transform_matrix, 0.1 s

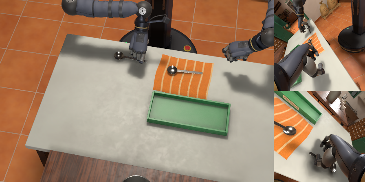R 495 -30 38, 1 0 -100, 100 -7 1, 16, tips 17 25 106, 17 69 108, 6 43 74, -10 40 66, -22 39 60. L 487 366 76, -1 -3 -100, 12 99 -3, 16, tips 17 -25 106, 17 -69 108, 6 -43 74, -10 -40 66, -22 -39 59. Base. Camera 1687 90 1616, -54 -7 -84, -11 99 -1
right matrix: 0.065 0.998 0.009 0.495 0.998 -0.065 0.003 -0.030 0.004 0.009 -1.000 0.038; gripper: 0.016; thumb: 0.017 0.025 0.106; index: 0.017 0.069 0.108; middle: 0.006 0.043 0.074; ring: -0.010 0.040 0.066; little: -0.022 0.039 0.060
left matrix: -0.993 0.121 -0.008 0.487 0.121 0.992 -0.029 0.366 0.004 -0.030 -1.000 0.076; gripper: 0.016; thumb: 0.017 -0.025 0.106; index: 0.017 -0.069 0.108; middle: 0.006 -0.043 0.074; ring: -0.010 -0.040 0.066; little: -0.022 -0.039 0.059
base: 0.000 0.000 0.000

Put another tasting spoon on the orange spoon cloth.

right matrix: 0.085 0.996 0.003 0.485 0.996 -0.085 -0.002 -0.079 -0.002 0.003 -1.000 0.036; thumb: 0.017 0.025 0.107; index: 0.018 0.069 0.108; little: -0.021 0.039 0.060
left matrix: -0.993 0.121 -0.007 0.487 0.121 0.992 -0.028 0.366 0.004 -0.028 -1.000 0.076; thumb: 0.017 -0.025 0.107; little: -0.021 -0.039 0.060
base: 0.000 0.000 -0.001
